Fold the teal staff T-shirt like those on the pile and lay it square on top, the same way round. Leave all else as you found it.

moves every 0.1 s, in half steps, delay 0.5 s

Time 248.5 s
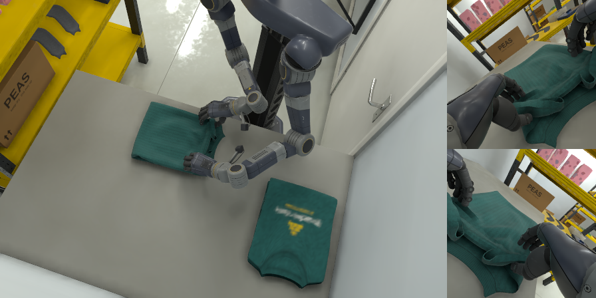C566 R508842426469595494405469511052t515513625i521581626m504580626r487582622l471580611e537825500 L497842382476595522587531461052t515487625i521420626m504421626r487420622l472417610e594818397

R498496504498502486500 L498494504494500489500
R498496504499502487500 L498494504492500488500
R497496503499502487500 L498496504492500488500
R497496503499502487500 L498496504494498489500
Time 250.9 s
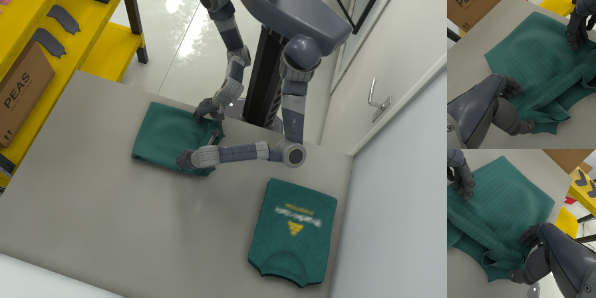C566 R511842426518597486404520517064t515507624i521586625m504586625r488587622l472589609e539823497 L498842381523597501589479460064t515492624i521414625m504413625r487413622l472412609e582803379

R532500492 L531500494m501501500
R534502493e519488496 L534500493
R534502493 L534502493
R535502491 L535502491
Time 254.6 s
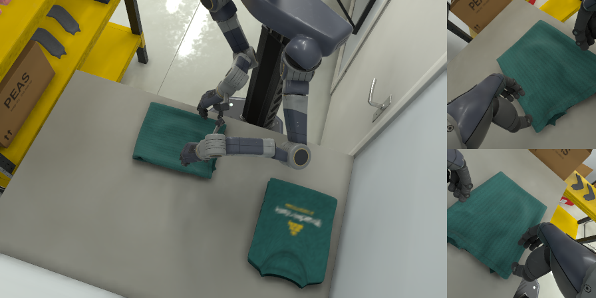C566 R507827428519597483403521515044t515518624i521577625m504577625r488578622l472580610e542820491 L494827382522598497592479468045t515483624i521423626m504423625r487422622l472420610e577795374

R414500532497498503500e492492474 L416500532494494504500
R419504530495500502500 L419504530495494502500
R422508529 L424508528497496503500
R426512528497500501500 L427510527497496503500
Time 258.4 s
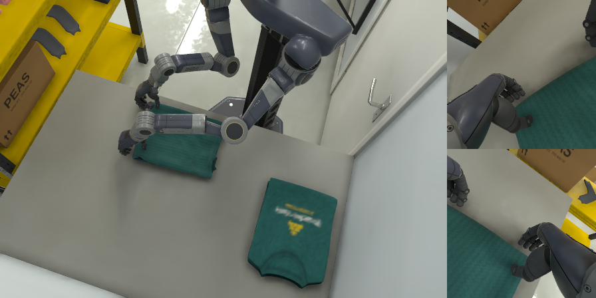C566 R447845444518595475403521510043t515518624i521576625m504576625r488576622l472578609e525825490 L437846398520598490596479484043t515482624i521424626m504424625r487424622l472422610e529787392

R502502501r499500500
hold
Rr499501500 L504502502499500502500
R502502501500500504500 L504504500499500506500
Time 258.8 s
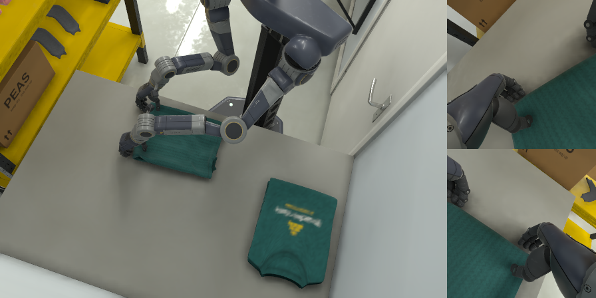C566 R447848444518595475403521510043t515518624i521576625m504576625r488576622l472578609e525826492 L437848398520598490597479485043t515482624i521425625m504424625r487424622l472422610e529788393

R504504502500500509500t500502500i500498500m500498500r500499500l500498500 L504504500500500509500r500503500l500503500
R504504500t500506499m500499500r500496500l500495500 L504504500t500494500i500503500m500501500r500506500l500506500
R504504500t501513498i500494499m500497500l500495500 L504504500t501487498i500506499m500503499
R504504500499500497500t502523495i500489498m500494499r500496500l500496500 L506504501500500496500t502477495i500513498m500506499
R504502500500500496500t502522494i500488498m500493499r500497500l500497500 Lt503468489i499518496m500510498r500503500l500503500
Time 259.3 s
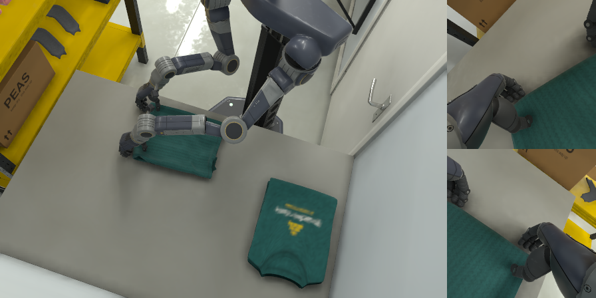C566 R447848444517595476403520510043t515518624i521576625m504576625r488575621l472578609e525827493 L437849398518598490597480485043t515483624i521425625m504424625r487424622l472422610e531789392

R504502500501502494500t502526490i500485496m500491498r500495501l500496500 L504502500500500496500t503473490i499516496m500510498r500504500l500504500
R507502499498500495500t501516494i500489497m500492498r500494501l500494500 L505500498500500496500t501484494m500508498r500506500l500506500
R507502499498500495500t500507498i500492498m500495499r500495501l500494500 L505498498498500495500t500494499i500508498m500505500r500506500l501506500
R506502501499500493500t499503500i499493499m500497500r500496500 L504498500498500495500t500497500i500507499r500505500l501505500
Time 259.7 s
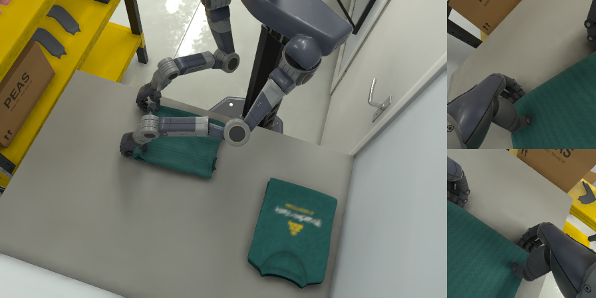C566 R447849444514596476402517510025t516530622i521569624m504572624r488571621l472573609e525827496 L438849398516598490597483485027t516471623i521431624m504427624r487429622l472427610e532790392

R504502500499500493500t499502500i499494499r500497500l501496500 L504500500498500495500t500500501i500506499r500504500l500504500
R504502500499500493500i500493499m500497500r500497500 L506500501499500493500i500506499m500502500r500504500l500503500
R507500499499500493500m500497500l500497500 L506500501499500493500t499500500m500502500l500503500
R506500501499500493500t500506498i500492498m500496499r500498500 L504500500499500493500t500497500i500506499m500502500
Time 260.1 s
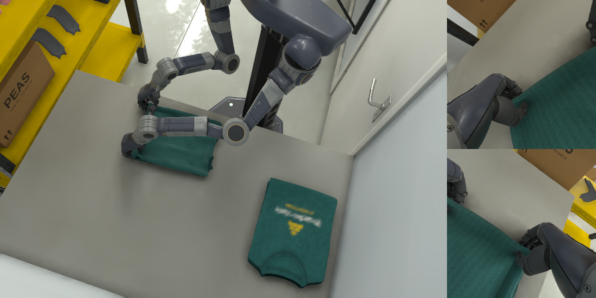C566 R448849444517596475402520510005t517544619i521563623m504565623r488565621l472568610e525827494 L438849398519598490597480485005t517457619i520437624m504435623r487434622l472433610e531789392

R504502500500500491500t500511496i499490497m501495499 L504500500499500493500t500490497i500509498m500504499r500502499
R504502500498500490500t501515494i499488496m501494498r500498500l500499500 L504502502500500491500t501486495i500511497m500505499
R503500499498500490500t501517493i499487495m500494498l500499500 L504502500498500490500t501483493i500513495m500506498r500503500l500502500
R503500499500500491500t501516493m500494498r500498500l500498500 L504502500498500490500t501485494i500513496
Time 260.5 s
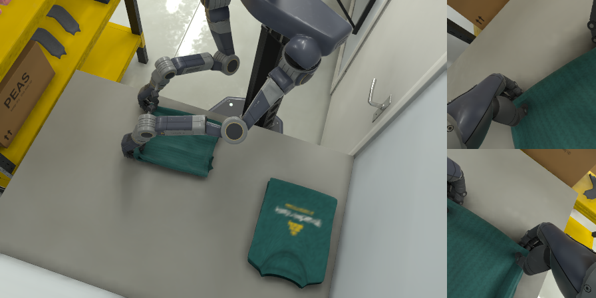C566 R449849444522594475404525510006t517542620i521561625m504563624r488561621l473563610e525826491 L439849398524596489596474485007t517460621i520439624m504437624r487440622l473438610e529788393

R503500499501500494500t500514494i500487496 Lt500488495i499512496r500503500l500502500
Rt500512495i500488496r500498500 L504502500499500497500t500490496i499510497m501505499
Rt500508497i500490497m500496499l500499500 Lt500492497i499509497m501504499l500501500
Rt499506499i500492498r500498500 Lt500490497i500510497m500504499
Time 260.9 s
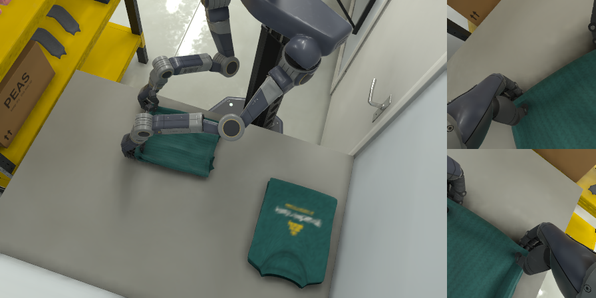C566 R449849444529592474406532510004t517543621i521561625m504561624r488559621l472561610e524824487 L440849398530595488594468485004t517459621i521439625m504439625r487441622l473440610e526786396

Lt501479490i499516494m500507497r500502500l500501500
Rt500511496i499490497m501495499r500498500l501499500 Lt502474487i499519493m500509496
Rt500516493i499487496m501494498r500498500l501498500 Lt502474486i499519492
Rt501519491i499485494m500492497 Lt503474486i500520492m501509496l500501500
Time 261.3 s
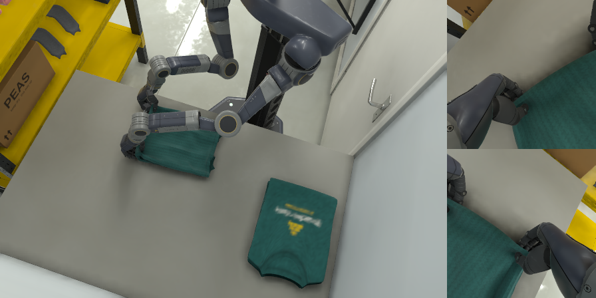C566 R450849444531591474407535510004t517542621i521561625m504561624r488558622l472559610e524824485 L440849398533594488593465485004t517459622i521440625m504440625r487443622l472442610e524785397

Rt501522489i499483493r500498499 Lm501509496r501502499
Rt502525487i499481492m500491496 Lt503473486i500521492l500501500
Rt502527486i500480492m501490496r500498500 Lm500510496
Rr500498500l500499500 Lr500502500l500501500
Rr500497500
Rt502528485m501489495l500499500 Lt502472486i499521491r500502500l500501500
Ri497479491l500499500
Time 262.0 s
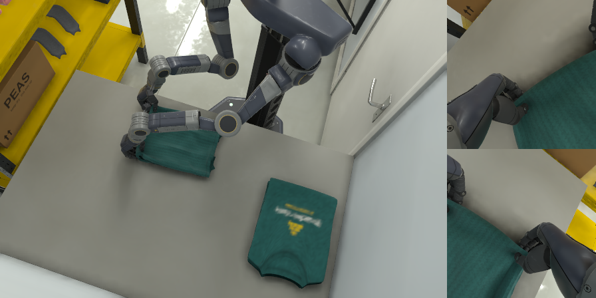C566 R450849444531591474407535510003t517542622i520560625m503560625r487556622l473557609e524824485 L440849397533594488593465485003t518458622i521440625m505441625r488445622l472444610e524784397

Li499522491
R502498501 L504502500t502472485m501510495r500502499l500501500
R506486501499500502500r500498499 L506488501501500503500
R511472500499500506500 L509472500502500505500m500511496
R514460498500502509500t501521490i499482494m500491497 L512460499501500507500
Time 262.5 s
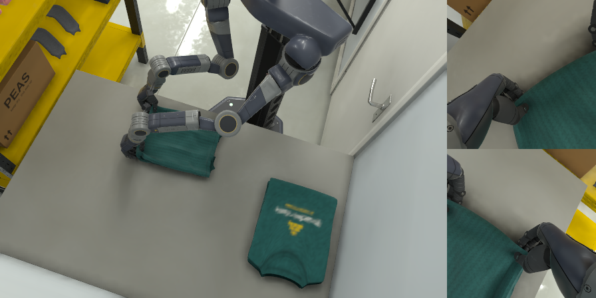C566 R450849444531591474407535510002t518543622i521560626m504559625r487555622l473555610e524824485 L440849397533594488593465485003t518458622i522440626m504441625r487446622l472445610e524784397

R515454496500500509500t500514495i499486496m500493498 L516454498500502509500t501471485e524494467
R518452495500500509500t499510496i499488496m500494498r501498499l500499500 L517452497500502509500r500502500l500501500e531492465
R519450496502500510500t499512496r501497499 L520448494502500510500i497523491m501511495e530496467
R522448495502500510500i500488496l500498500 L523446493502500510500r500502500e534498469
R527444492501498512500 L526444492501500512500t502470484e536498468
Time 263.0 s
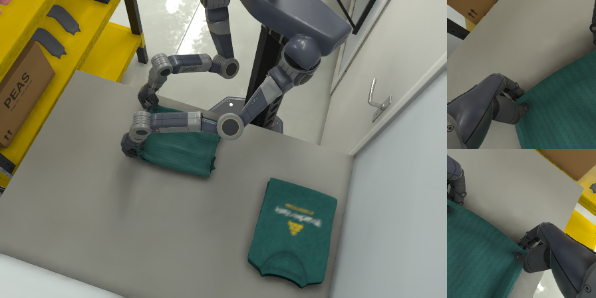C566 R452842443527593474405530510002t518542622i521560626m504559625r487555622l473555609e525824485 L442843397529595488594469485002t518459622i523440626m504442625r487446622l472446610e528785393

R530442491501498512500r500498500 L530440491503500512500i496523490r500502499e538498469
R534440489501500512500 L535438491503500512500l500501500e542500470
R536438488501500513500m500494498 L536438488502498514500e543498471
R539438487502498516500t500515494i499487495m500494497 L539438487502500514500
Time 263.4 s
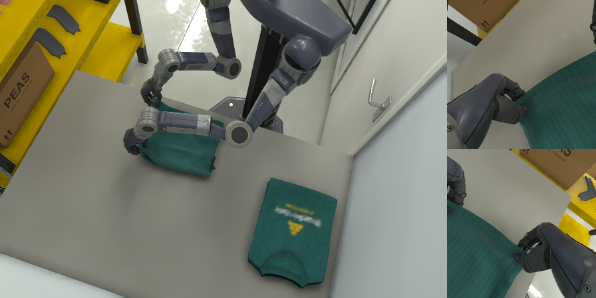C566 R455833442521595475403524511003t517541623i521559626m504558626r488553622l473554610e527822483 L445833396522597489596476484002t519459623i523441626m504442626r487447622l472447610e535784385

R541438487502498516500t499514495i499488496e530478481 L543438486502500514500i492521491r501502500
R544440485502498516500t500517493i499486495m501493497e547468477 L546438485502500514500
R549440483502498516500t500515494i499487496e558462482 L549440483504498515500
R552440482502498516500t500517493i499486495e551466488 L552440482504498515500t500469484i495523490m501511495
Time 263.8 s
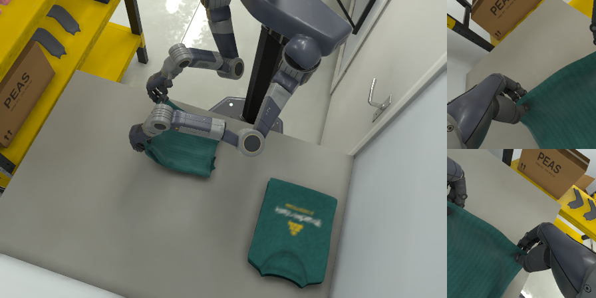C566 R462819439511596476402514510003t518541623i521559626m504558626r487553622l473553610e530819480 L452820393512599491598487484002t521459623i528442626m504442626r487448622l472447610e545784378

R552442482502496516500t499513495i500488496m500494498e536474494 L557440480502498514500
R550444481502496516500 L557440480502498516500i498524490
R551444479502496516500r500498499 L555442479502496516500
R551444479502496516500i499487496 L556444477502496514500i502525490
